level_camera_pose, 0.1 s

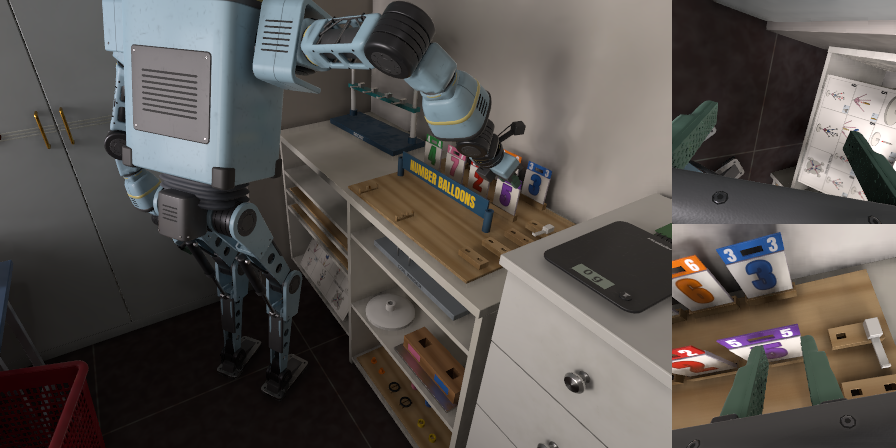R 420 525 989, 61 71 36, 50 1 -87, 30. L -533 994 1411, 45 80 39, 72 -58 37, 110. Base. Camera 1435, -1 55 84, 100 3 0
R605631497561571536550501413030 L367748603545580539572442537110 B500500500

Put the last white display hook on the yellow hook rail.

R611636486561571535549500413030
